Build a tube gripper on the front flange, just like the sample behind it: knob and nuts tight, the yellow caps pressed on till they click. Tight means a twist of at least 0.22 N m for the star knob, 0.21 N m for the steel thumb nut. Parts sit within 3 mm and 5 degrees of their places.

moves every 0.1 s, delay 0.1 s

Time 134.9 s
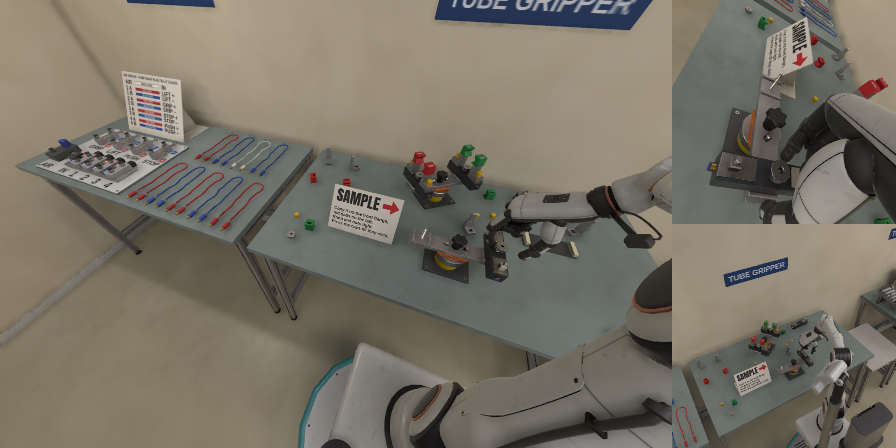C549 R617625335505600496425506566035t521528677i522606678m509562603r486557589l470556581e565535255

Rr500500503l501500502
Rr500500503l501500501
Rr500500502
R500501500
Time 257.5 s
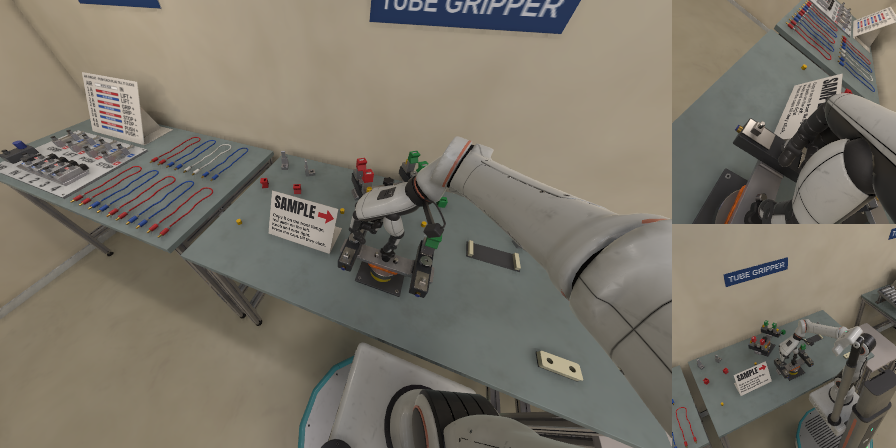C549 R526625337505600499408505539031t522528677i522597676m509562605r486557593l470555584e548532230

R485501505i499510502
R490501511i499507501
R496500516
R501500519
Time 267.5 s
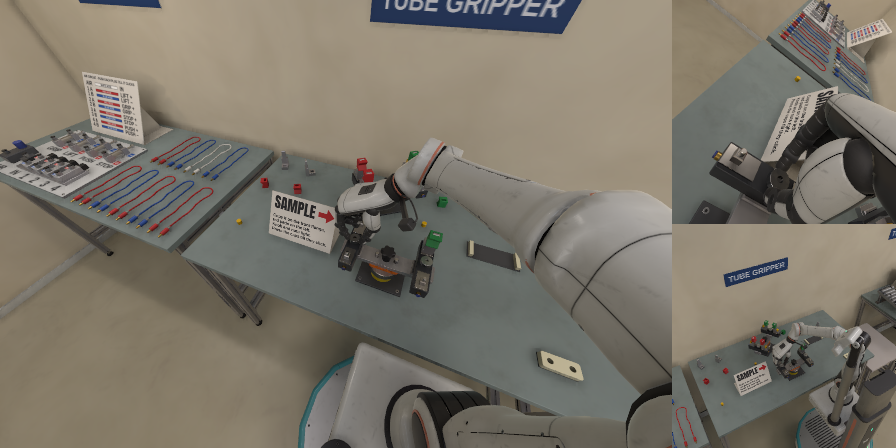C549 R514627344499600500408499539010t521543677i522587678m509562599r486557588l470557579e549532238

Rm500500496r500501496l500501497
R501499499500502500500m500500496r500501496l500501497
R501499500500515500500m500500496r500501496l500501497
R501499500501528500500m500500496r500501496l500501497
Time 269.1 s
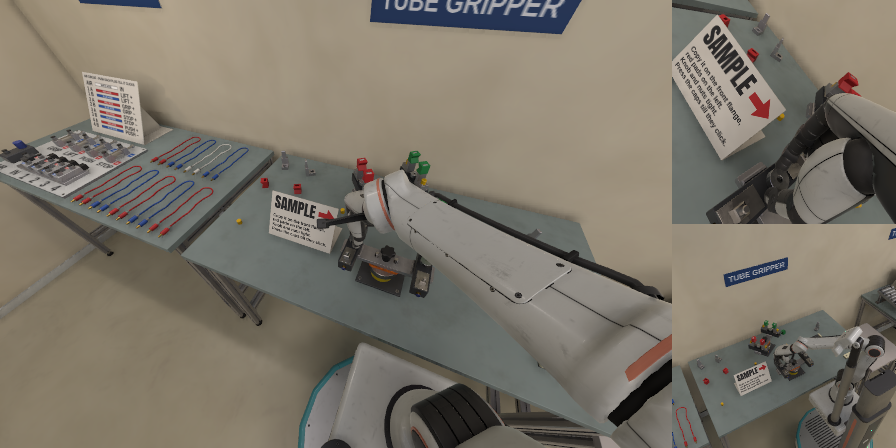C549 R514627344500600501488499599010t521543676i523587678m510564589r486561579l469560572e557535218

R500500500500524500500
R500500500499529499500
R500500501499533499500
R501500500500534499500t508530490
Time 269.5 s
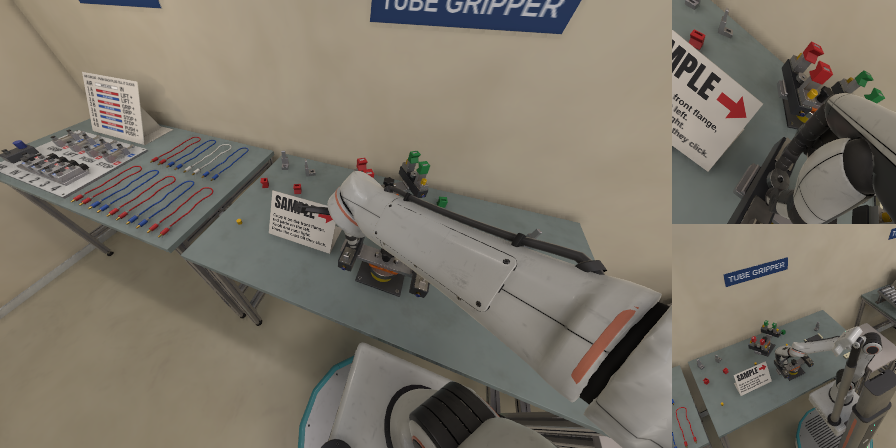C549 R514627344499600501533499595010t519544676i523587678m510564589r486561579l469560572e558534224

R501500500499535499500
R501500500499529499500
R500500500499523499500
R500499500498519499500
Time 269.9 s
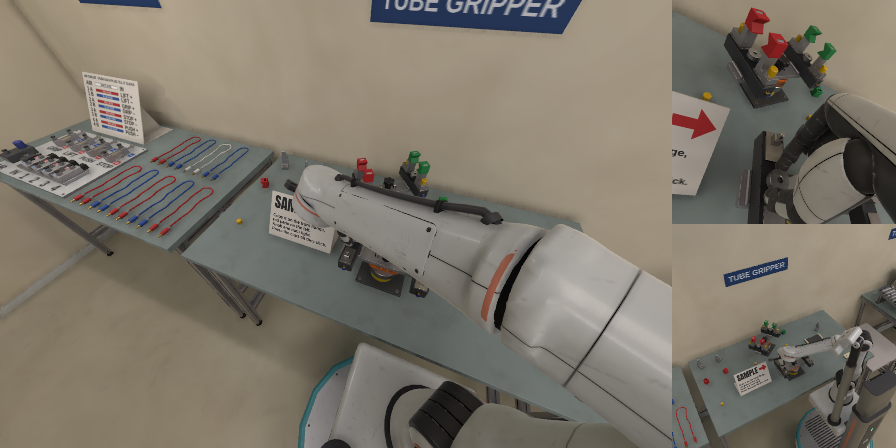C549 R514627344500600502572498570011t521543676i523587678m510564589r486561579l469560572e552532236

R500499500498519499500
R500499500499519500500
R500499500499519500500
R500499500499520500500
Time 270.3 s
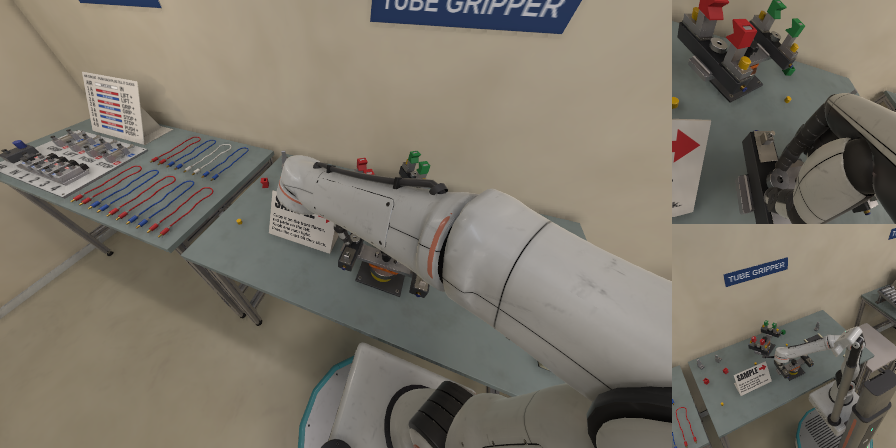C549 R514627344501600501589499546011t521543676i523587678m510564589r486561579l469560572e546532244

R500499500499519500500
R501499500499519500500
R501499500499519500500
R501499500499519500500
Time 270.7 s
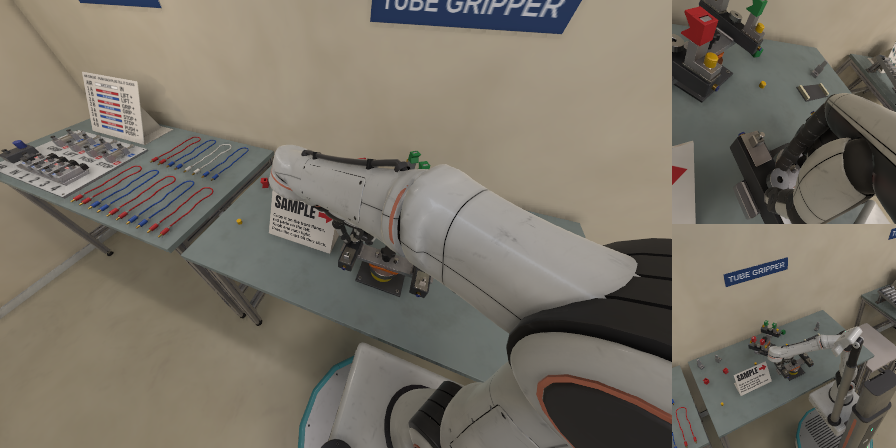C549 R514627344501600501598498519011t521543676i523587678m510564589r486561579l469560572e541533252

R501500500499520501500
R501500500499520501500
R501500500499520500500
R500499500499519500500
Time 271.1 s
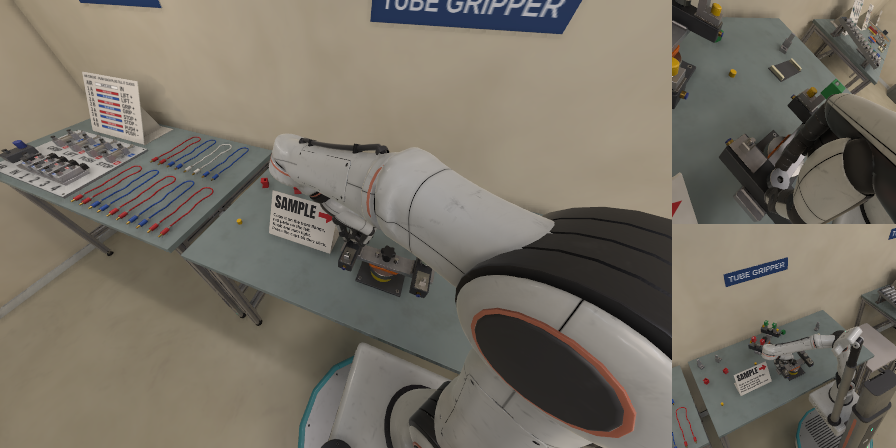C549 R514627344501600501599499489011t520543676i523587678m510564589r486561579l469560572e536534259

R501499499499519501500
R501499499499519501500
R501499500499520501500
R501499500499520501500
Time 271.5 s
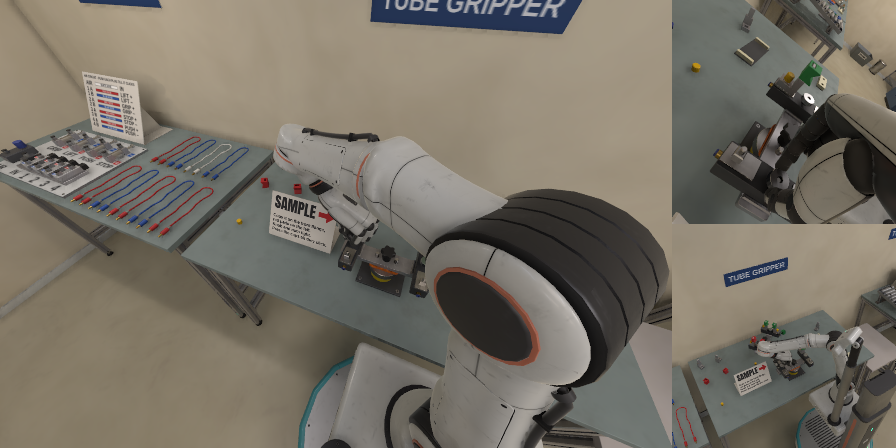C549 R514627344501600500592499461010t521543676i523587678m510564589r486561579l469560572e534537266

R501499499499519501500
R501499499499519501500t509531490
R501499500499520501500
R501499500500520500500
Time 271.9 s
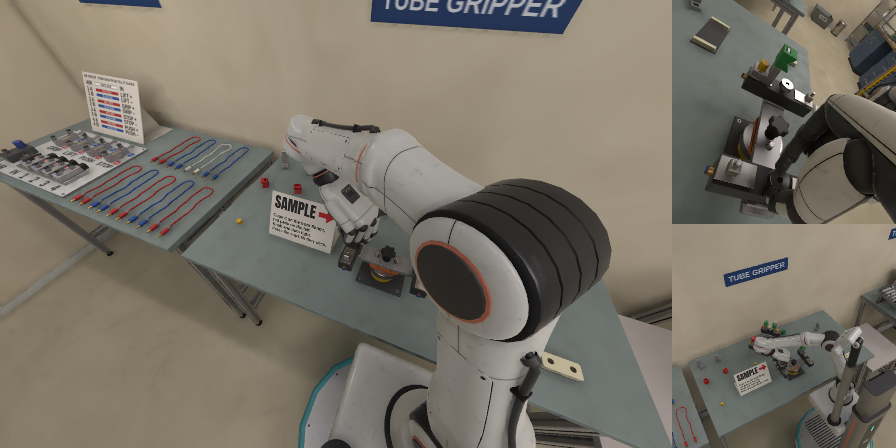C549 R514627344501600500577499437010t520543676i523587678m510564589r486561579l469560572e532539272

R501498499500520500500
R500499499499520501500
R500499499499520502500
R500499499500520501500
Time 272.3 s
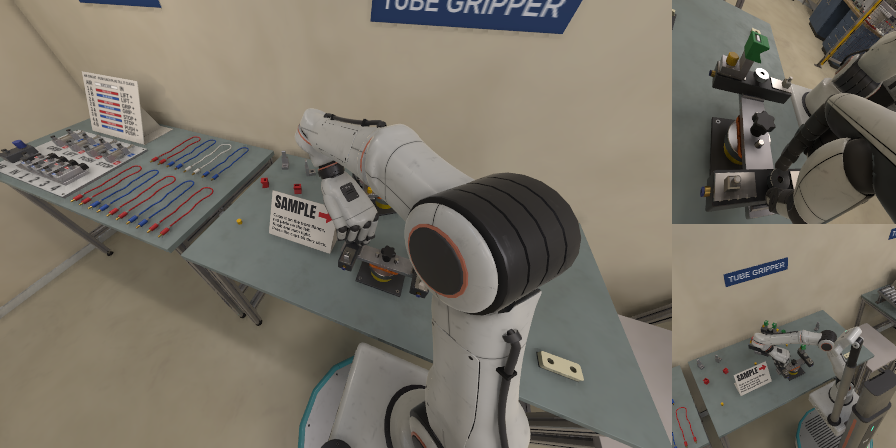C549 R514627344502600499556498417010t519544676i523587678m510564589r486561579l469560572e532541276

R500499499500519501500
R500499499500514501500t512531490
R500499499500510501500
R500499499500496500500t516531490
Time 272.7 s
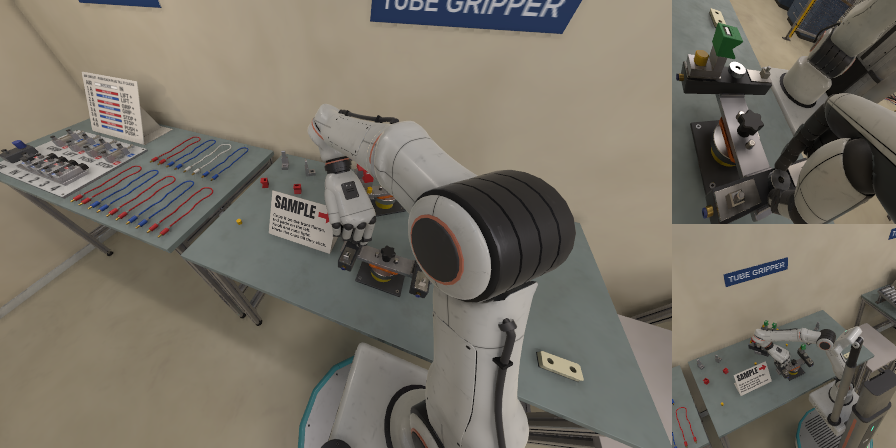C549 R514627344501600499535499406010t517544676i524587678m510564589r486561579l469560572e534542279

hold
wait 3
Rt507516496i501486496
R501498499t500501500i500499500
Rt500499500i500501500
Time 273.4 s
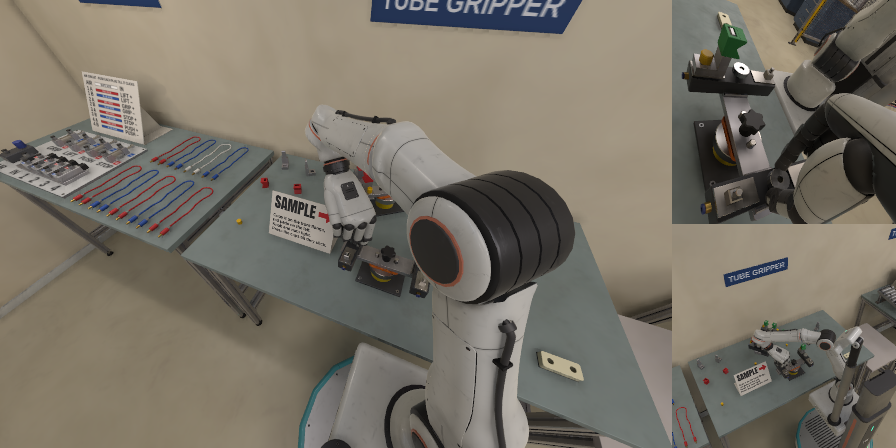C549 R514627344502600499540499408010t519543676i524587678m510564589r486561579l469560572e533542279

R501498499t501499500i500501500
Rt502499500i500502500
R501497500t501498500i500502500
R501494500t502492499i499509499m500499506r500500504l501498505
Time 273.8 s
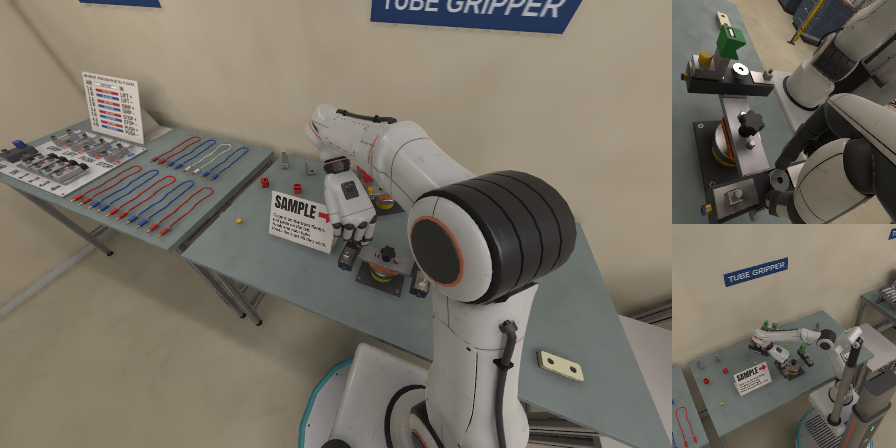C549 R514626344502600499540499408015t518541677i524590679m510564589r486561579l469560572e534542279

R501490499500499500500t502489500i499512500m500498510r500498505l500498504
R500487498500497500500t502492500i499509500m499498510r500497510l501497508
R500486499500493500500t501497500i499504500m499500508l500499505
R501490500500485500500i499501500m500500506r500500505l500501504
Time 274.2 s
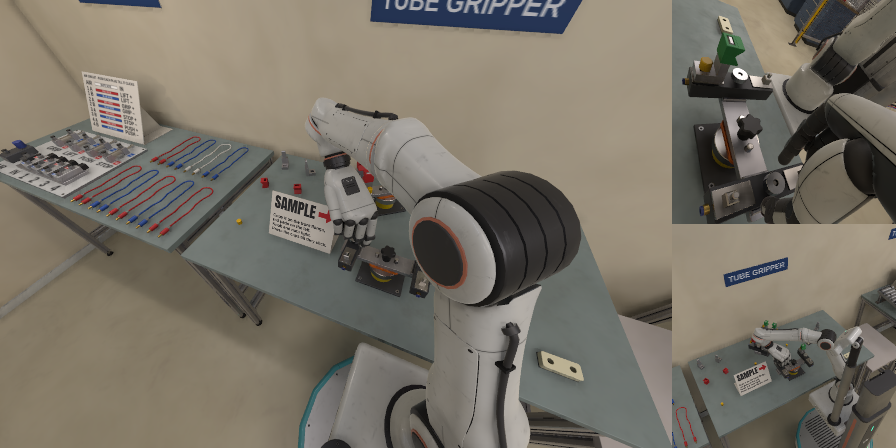C550 R514622344501600499542499409029t521531677i523601678m509561599r486558585l469557577e534541278

R501494500500477500500m500500503r500500503l501500502
R501496500500470500500m500500502r500500503l501500502
R501495501500465500500
R502494503501461499500r500499502l500499502
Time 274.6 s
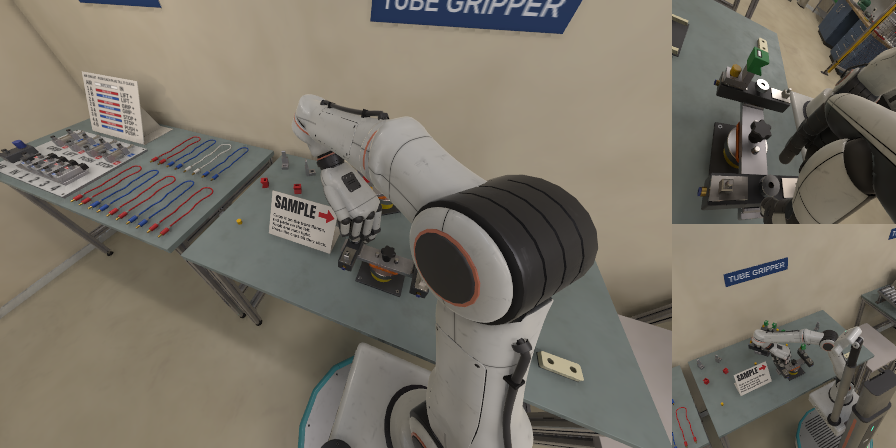C550 R514619345501600499569499428030t521531676i522602678m509561604r486558592l469557582e533539273

R502494504501459499500
R502495503500458500500r500500501l501499501
R502495503500458500500l501500501
R502496504501458500500
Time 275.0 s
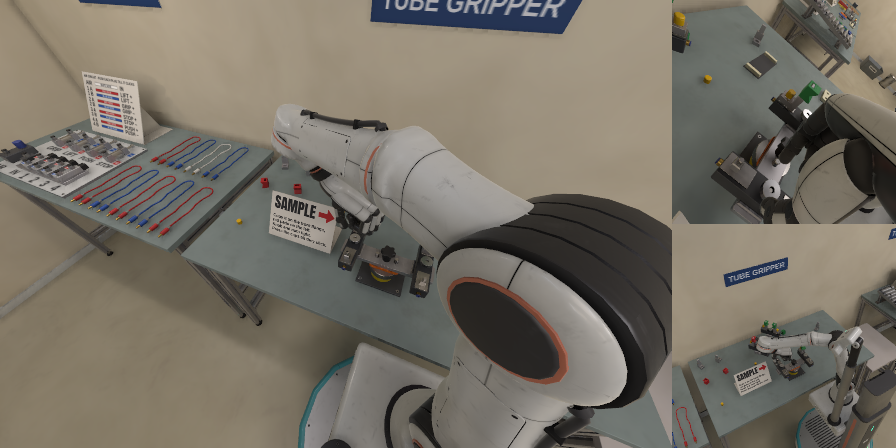C549 R515617346501600499598499482030t521531676i522603678m509561605r486557594l469556584e536535261

R502496505501458500500
R503495505501458501500
R505494505501459501500
R505494507502461501500
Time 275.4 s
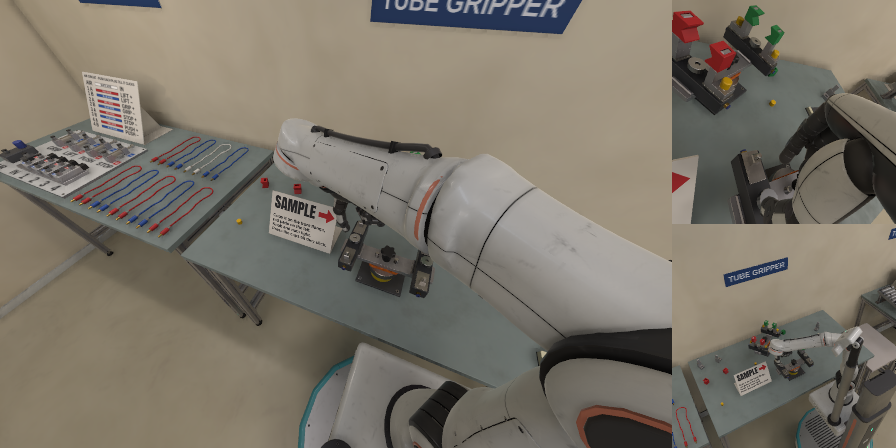C549 R516616348501600499593499538030t521531676i522602678m509561605r486557594l470556585e545532246

R504494508502465501500
R506494510502470501500
R508494512502477501500
R508498515501485501500
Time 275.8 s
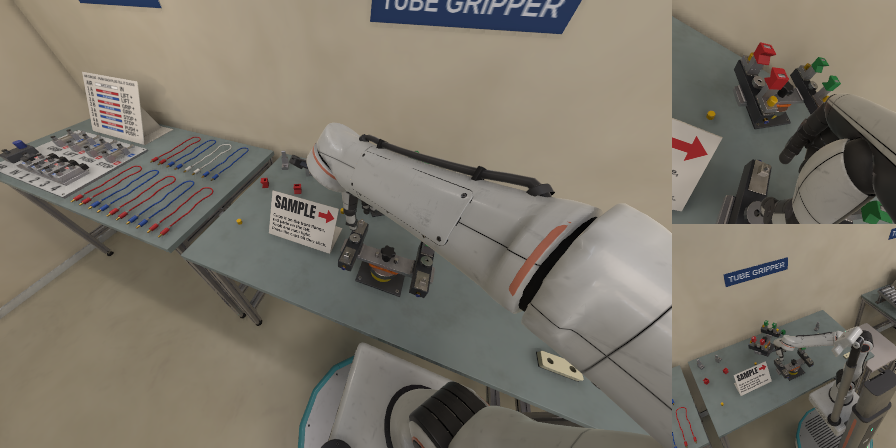C549 R518614353501600499553500585030t521531676i522602678m509561605r486557594l470556585e553532233

R507503516501492501500
R505506510
R502507503
hold
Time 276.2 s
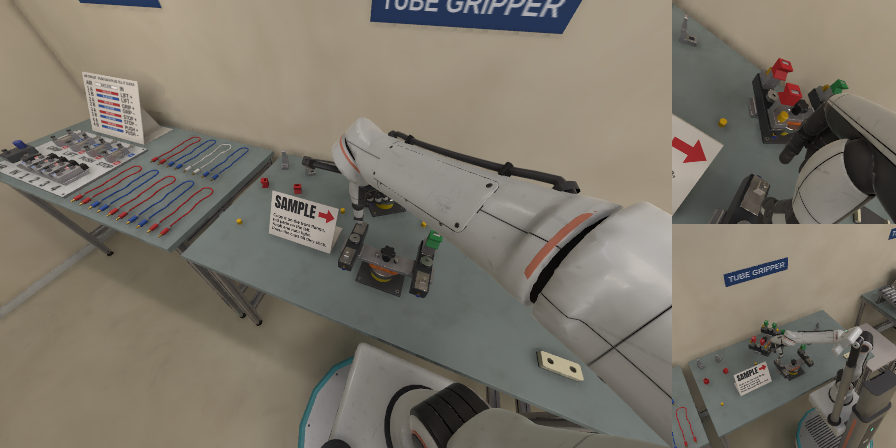C549 R521615358501600499538500592030t521531676i522603678m509561605r486557594l470556585e552532233

hold
R501499499
hold
R501501499t500502500i499497500
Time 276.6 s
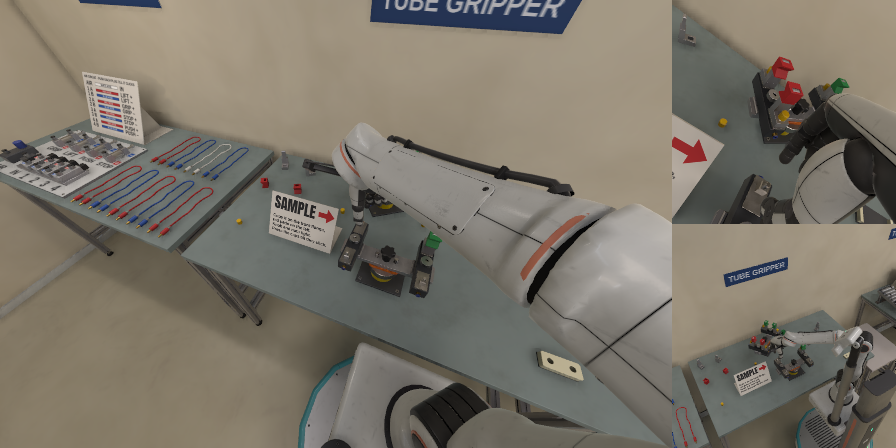C549 R521616359500600500539500592030t521531676i522603678m509561605r486557594l470556585e552532233

R501506499t500504500i499494500
R501512498500499501500i500494500
R501517498t500504500i500494499
R501519499t500503500
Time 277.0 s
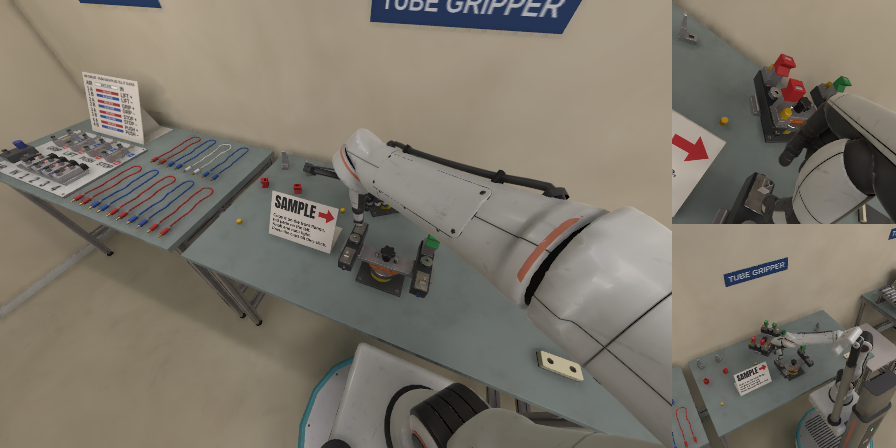C549 R521619358500600500538500592024t521534676i521598678m509561605r486557594l470556585e552532233

R501516500501500500500t500503500i500498500
R501511500t500501500i500498500
R501504499t501508498i501491498m500501498r500500497l500500498
Rt500501500i500499500m500501501r500500499l500499500
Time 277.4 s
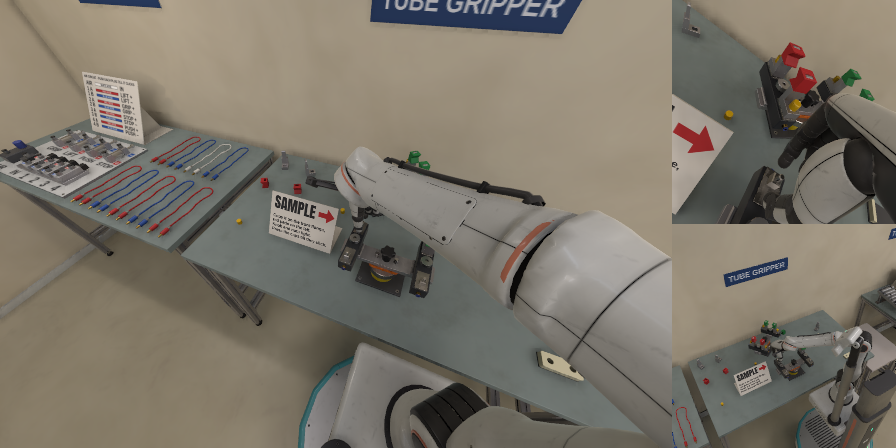C549 R521626358500600501538499592020t521537676i522595678m509561605r486557594l470556585e551532235

Rt500506499i500494499m500500499r500500498l500500499
Rt500511498i501490498m500500495r500500496l501501496
Rt501514497i502486496m500500495l501501496
Rt502519495i503482494m500500495r500500496l501501496
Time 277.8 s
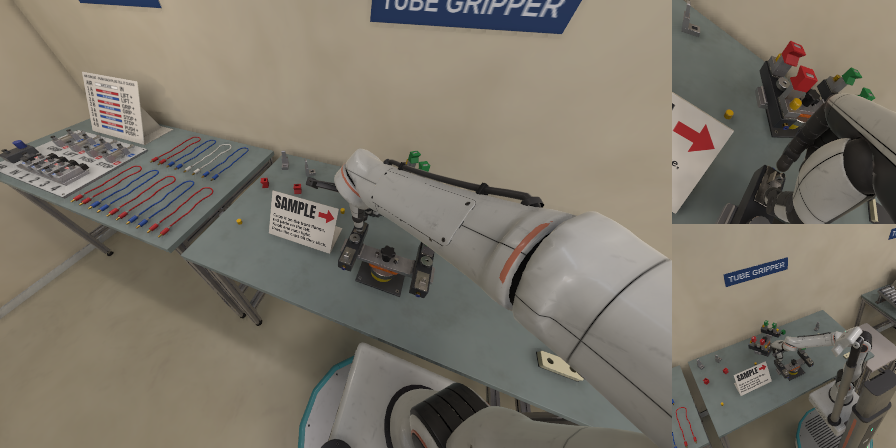C549 R521626358500600501538499592008t522545675i522586676m509562602r486557591l470556582e551532235

Rt502520493i503481493m500500496r500500496l501501497
Rm500500496r500501496l501501497
Rt502520493i503481493m500500496r500501496l500501497
Rt502521493i503480493m500500496r499501496l500501497
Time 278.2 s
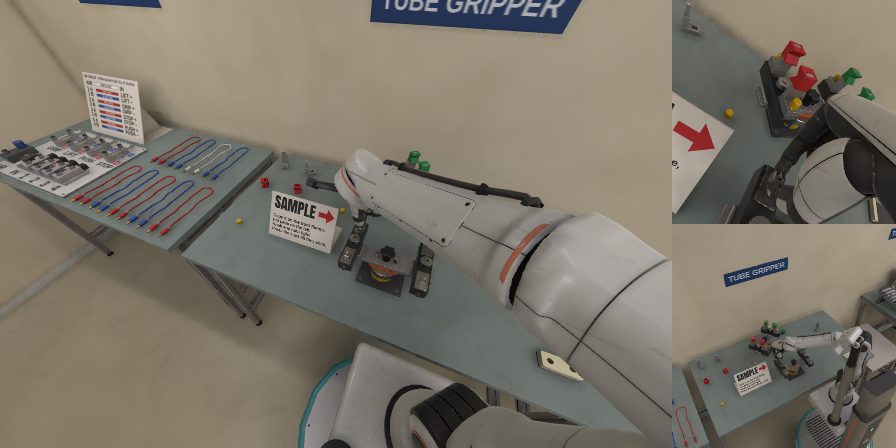C549 R521626358500600501538499592000t522551674i523580675m509562596r486557586l470557577e551532235

Rt502522493m500500496r499501496l500501497
Rt502523492i504479492m500501496l500501497
Ri504478491r500502498
hold
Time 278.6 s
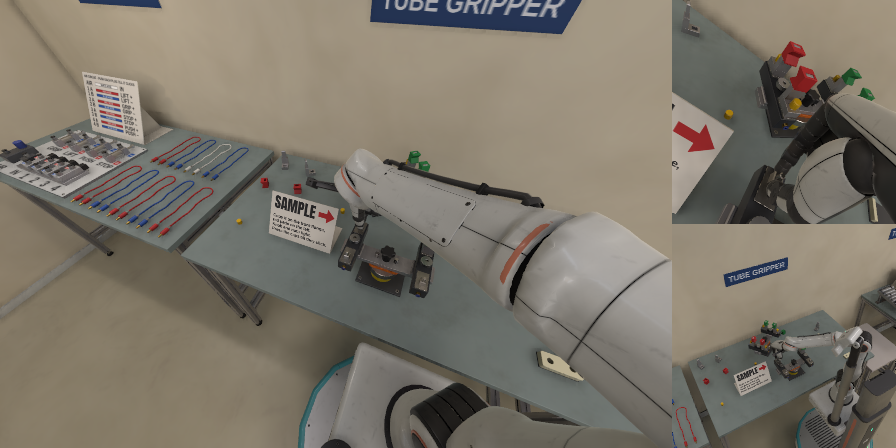C549 R521626358500600501538499592000t522551675i523580676m509563591r486559581l469559573e551532235

R499500497
R498500495m500501499r499502499
R498500493
R497500492
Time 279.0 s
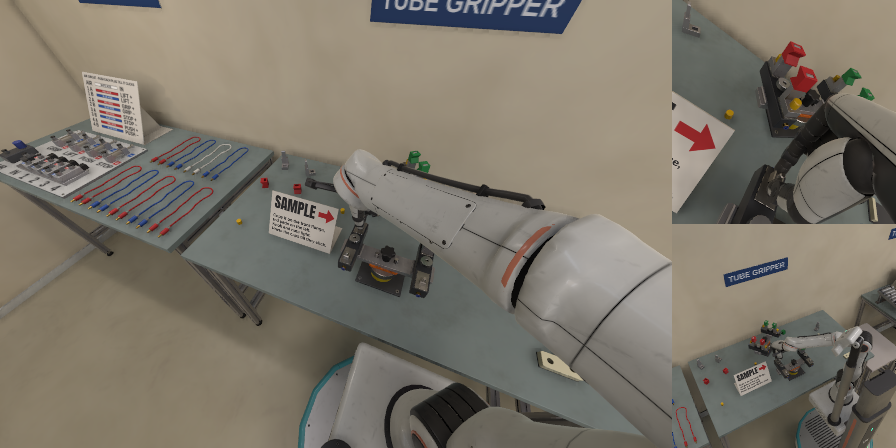C549 R520626358500600501538499592000t522553674i523581676m510564589r486560580l469559572e551532234

hold
R499501494t503517494i505473490
Rt503515494
Ri504472489
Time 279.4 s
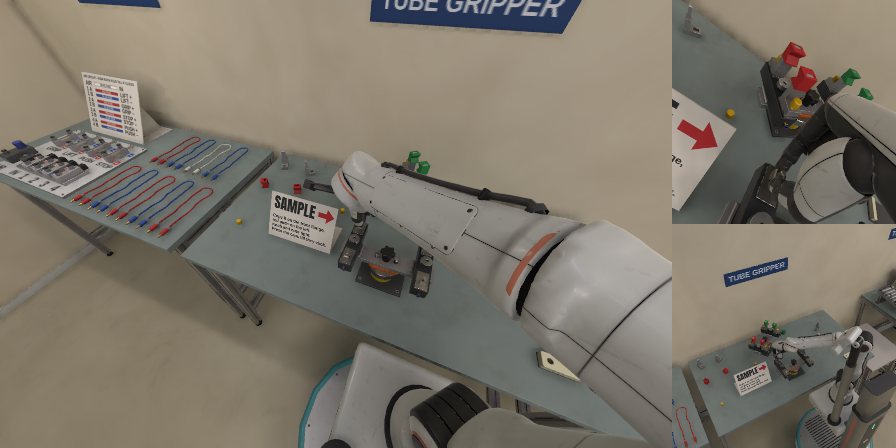C550 R520626356500600502538499592000t522557673i523585678m510564589r485561580l469559572e552532233

Rt502514495i504470488
R498502495i504471488
R498502494t502513495
R497502494
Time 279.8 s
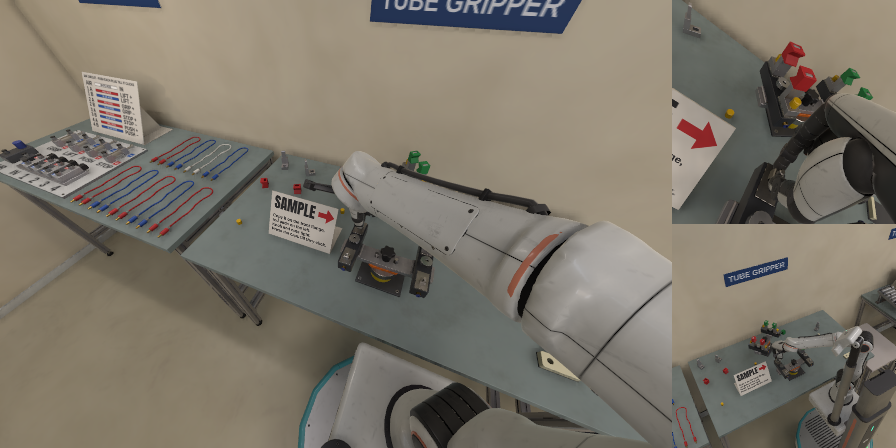C550 R520626356500600502538499592000t523558673i525586678m510564589r485561580l469559572e552532233

R498502493
Rt502512496
R498502493t502515494i505471489
hold
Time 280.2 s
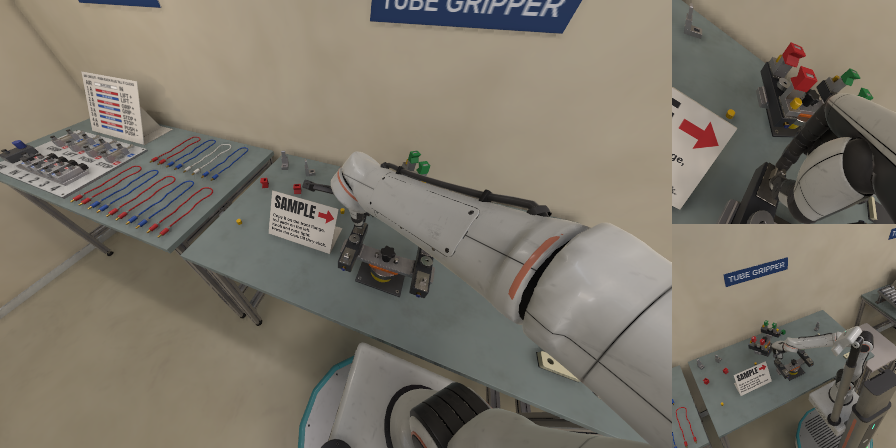C550 R519626356500600502538498593000t522559673i522587678m510564589r485561580l469559572e552532232

hold
R499503493
R498503491t502512495
R498502491
R498502491
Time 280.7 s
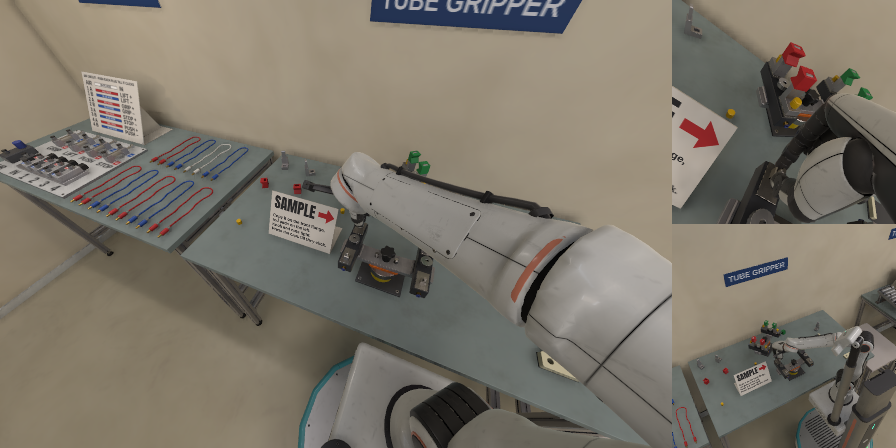C550 R519625355500600502538498592000t522562671i523589679m510564589r485561580l469559572e552532232

hold
hold
hold
R498503491
R498503490
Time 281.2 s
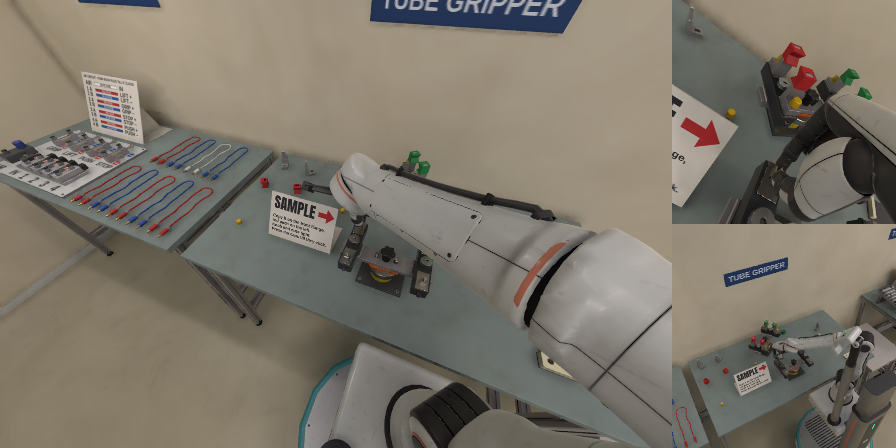C550 R519625355500600502538498592000t522564671i523590679m510564589r485561580l469559572e552532231

hold
R498503491i505466487
hold
Ri504465487
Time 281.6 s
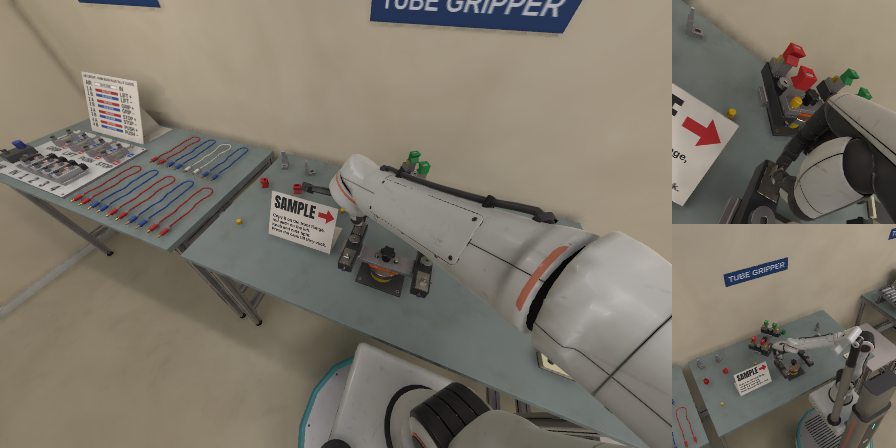C550 R519625354500600502538498593000t523565670i523592679m510564589r485561580l469559572e553532231

hold
hold
R501502495t501505498i504473492
R503502499t501502499i502491498
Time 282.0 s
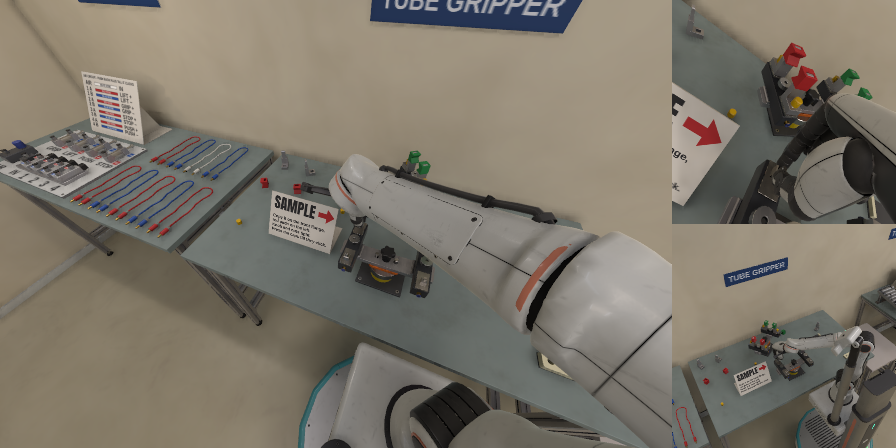C550 R519625354500600502538498593000t522566670i522592679m510564589r485561580l469559572e553532231

R504502502t501500500i501501500
R504502505t500500499i500502500
R503502504t500500499i499503500
Rt500500499i499504500
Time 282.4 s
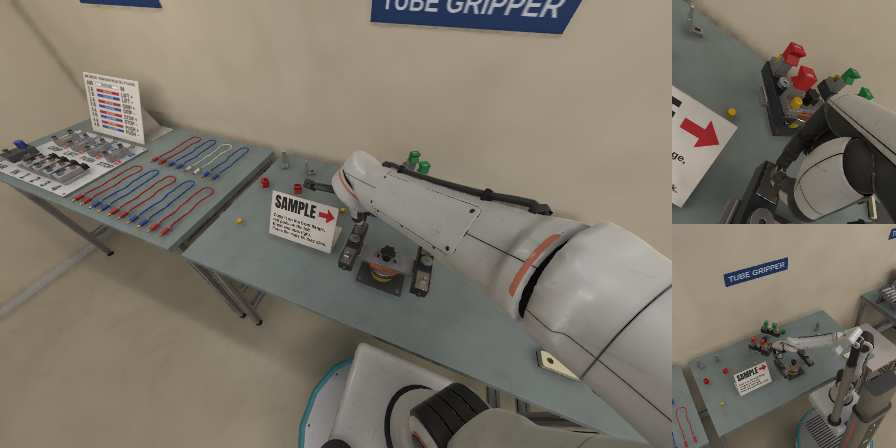C549 R520625357500600501538499593000t522562671i523592679m510564589r485561580l469559572e552532233

R502502501t500493501i499505500m500499502r500499502l500499502
Rt500484504i500502500m500500503r500500505
Rt500479505i500499499m500497511r500499506l501497507
Rt499484504m499498512r500499504l501498505
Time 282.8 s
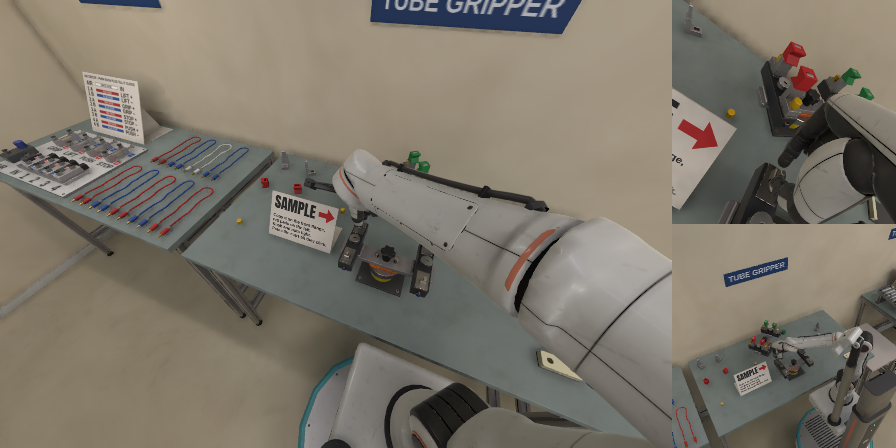C549 R520626357500600501538499592006t522553673i521597679m510563591r486560582l469558574e552532234

Rt500494502i500498499m499501507r500496506
Rt500500501m499502505r500497505l501500502
R501498499t500501500m500500503r500498505l501500502
Rm500500503r500500503l500500502
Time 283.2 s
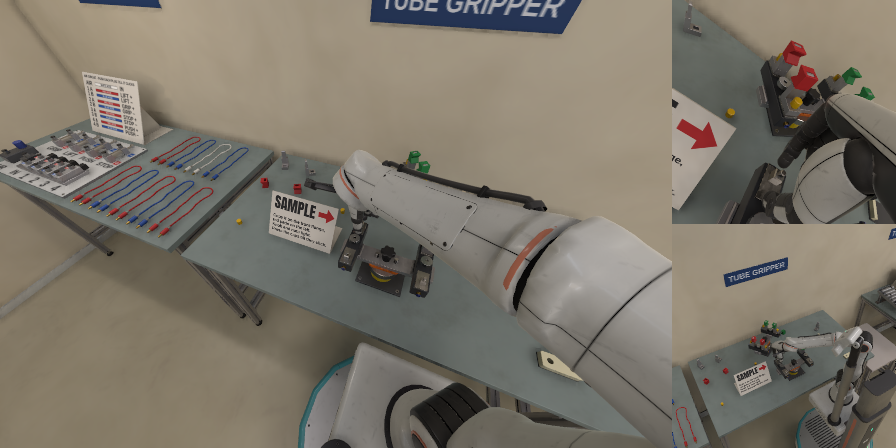C549 R520626357500600501538499592019t522539677i522595678m509563601r486557590l469556579e552532234

R501498499m500500502r500500503l500500502
R501498500l500500502
R501496500l501500502
R501492499l501500502
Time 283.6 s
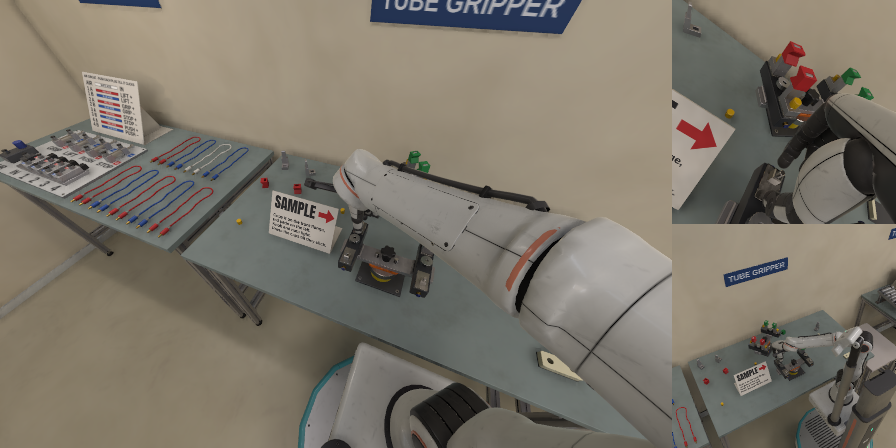C549 R520625357500600501538499592018t522539677i522595678m509562605r486557593l469556582e552532234

R500486498
R500479498
R505476499
R512477500500499500500
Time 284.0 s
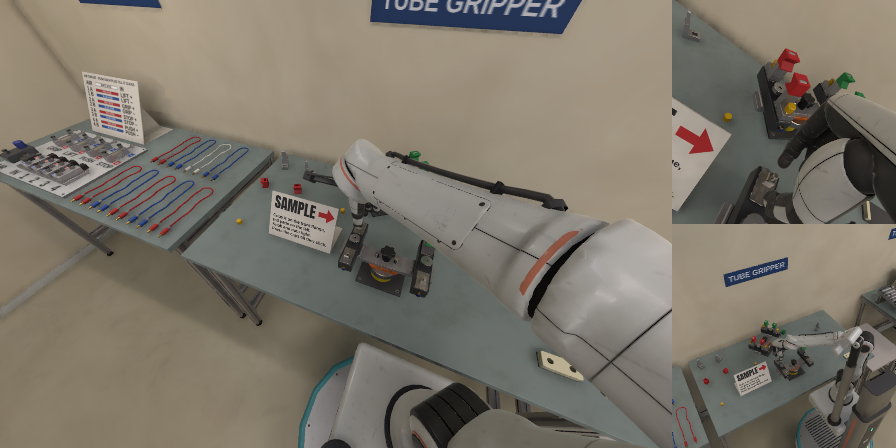C549 R520620357500600501538499592018t522539677i522595678m509562605r486557594l470556584e553532232

R523482500500498500500
R535487500500497500500
R545492500500496500500
R555496499500495500500
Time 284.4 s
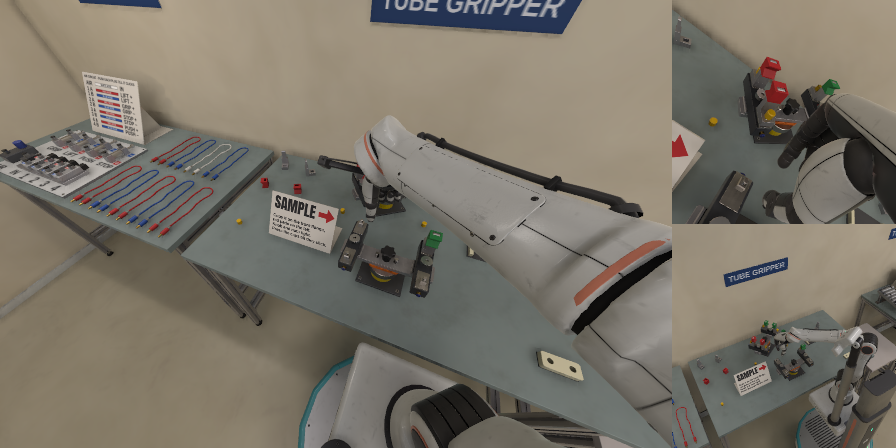C549 R530612357500600501535499594018t522539677i522595678m509562605r486557594l470556584e553533226

R562497500500494500500
R565498502500494499500
R565500502500495499500
R564502500501495499500
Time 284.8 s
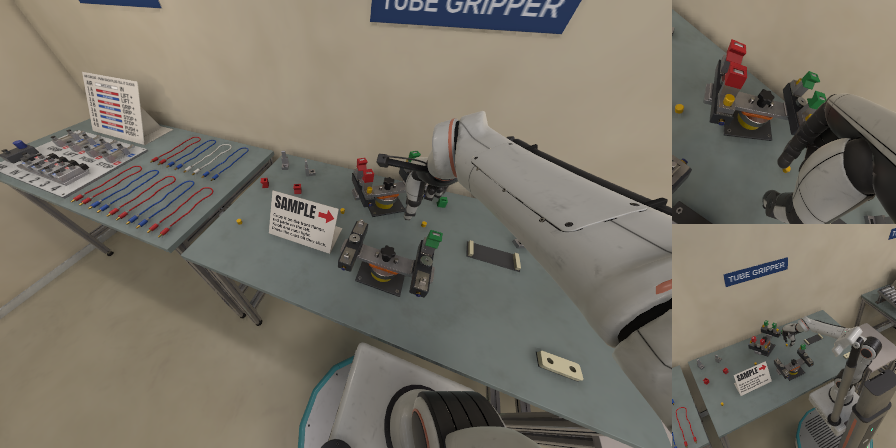C549 R555610358499600500527500596018t522539677i522595678m509562605r486557594l470556584e548534223

R563503500501495498500
R565503501500495498500
R564505501500494499500
R563507500500494499500
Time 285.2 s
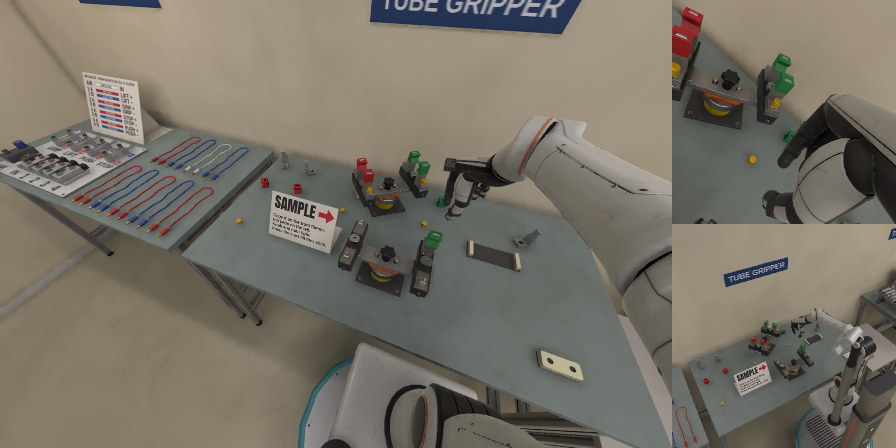C549 R584611358499600500518500598018t522539677i522595678m509562605r486557594l470556584e544532231

R564508500500494498500
R565507501501495498500
R563507502501495499500
R562507503500494499500
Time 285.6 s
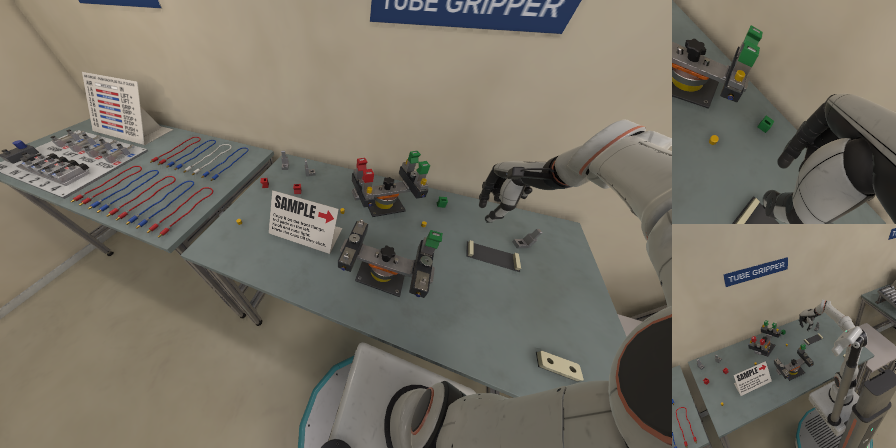C549 R612615359499600501509500600018t521539677i522595678m509562605r486557594l470556584e552532246

R560509503500494499500
R560512502500495499500
R558514501500495499500
R555513500500495499500
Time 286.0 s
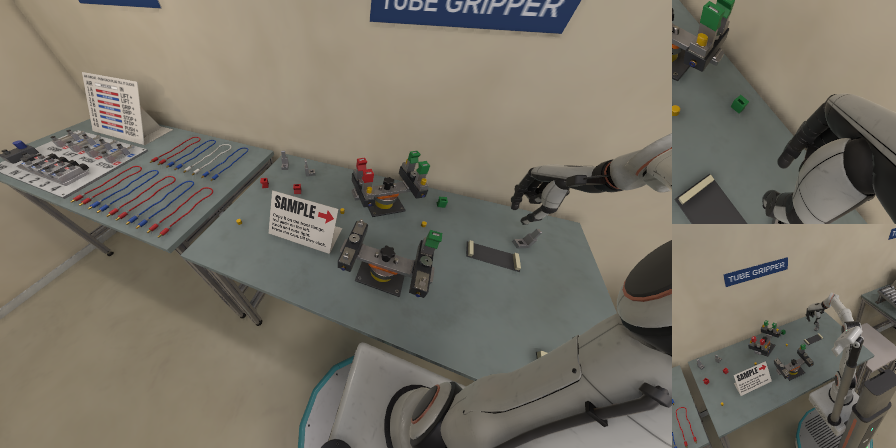C549 R639619360499600500500500600018t521539677i522595678m509562605r486557594l470556584e569536260

R550513499501496499500
R541514499501497499500
R532516499500498499500
R522518499500499499500
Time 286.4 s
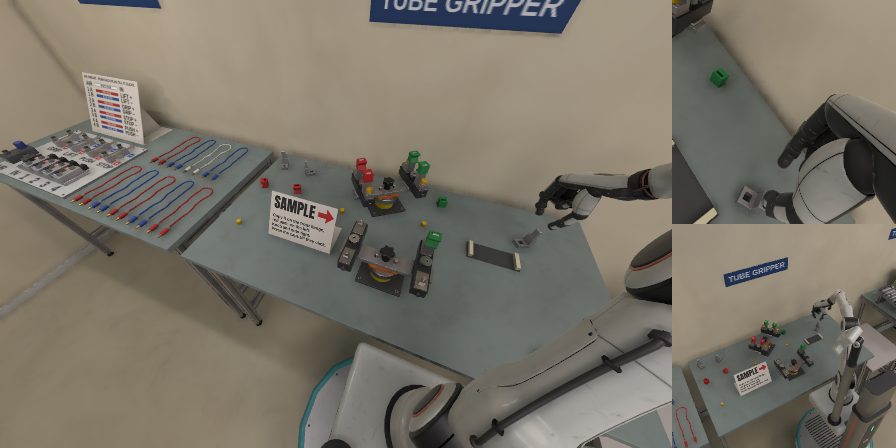C549 R659624361499600500493500600018t521539677i522595678m509562605r486557594l470556584e586545268

R512516499501499499500
R505511499
R501506499
R499502500
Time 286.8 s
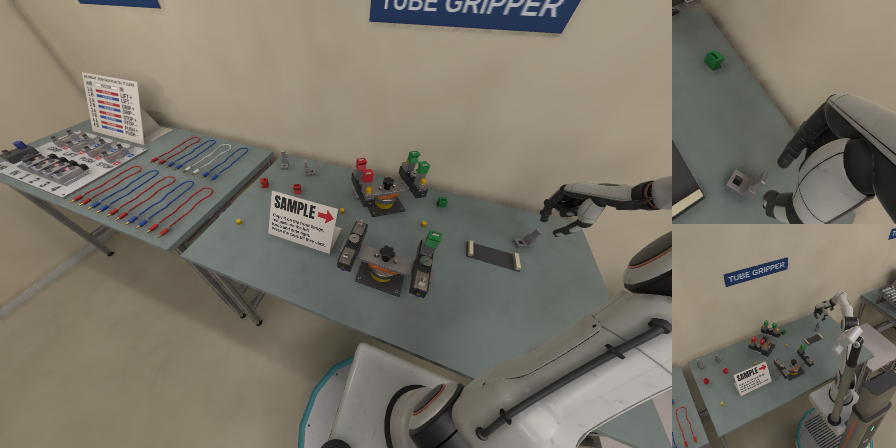C549 R668633360499600500491499600018t521539677i522595678m509562605r486557594l470556584e593550271

hold
hold
hold
R499499499
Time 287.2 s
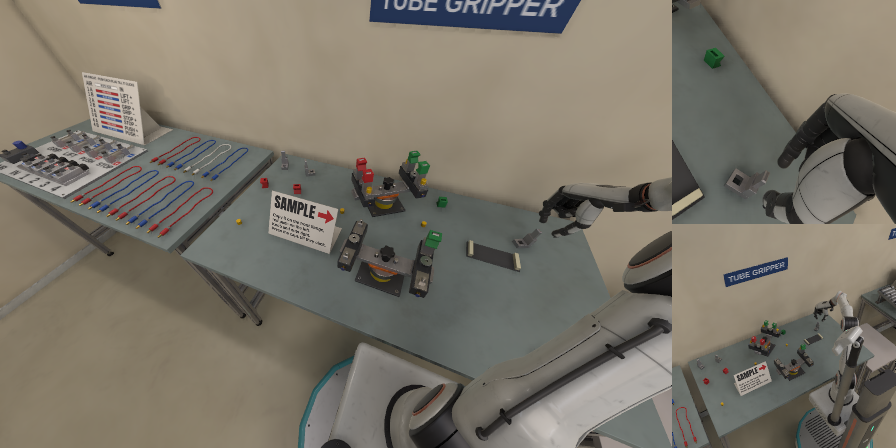C549 R668633361499600501491499600018t521539677i522595678m509562605r486557594l470556584e593550271

hold
R498499499
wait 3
R498503501500501499500t500494500i500505500
R496507503500502499500t500491500i500508500
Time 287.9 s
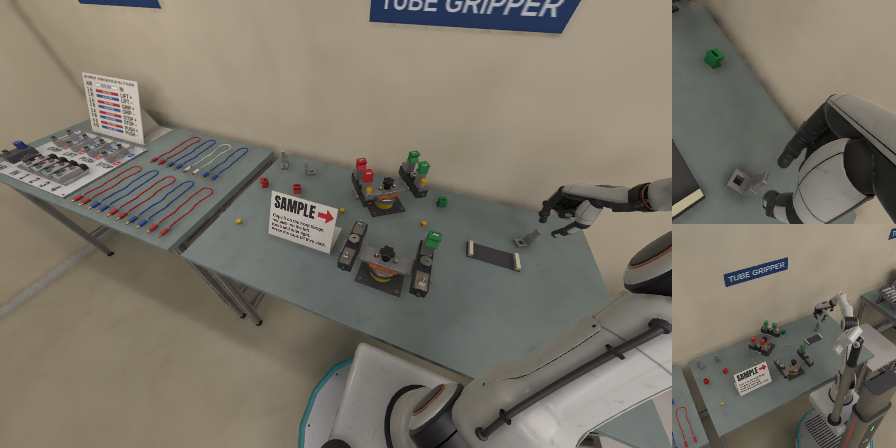C549 R668633361499600501491499600018t521539677i522595678m509562605r486557594l470556584e592550271

R494514505500502500500i499507500
R495519505500502500500
R496522503
R498522501
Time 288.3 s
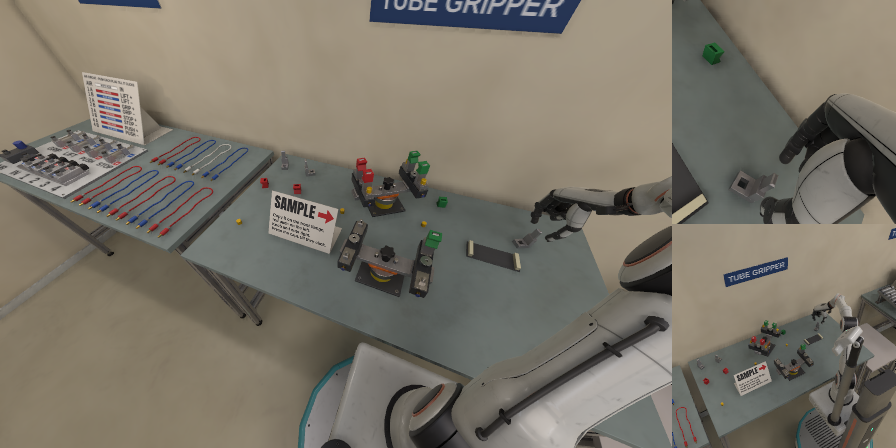C549 R667638362500600500493500600030t521531677i522602678m509562605r486557594l470556584e592550272

R499519499
R500516499
R500510499
R499506498
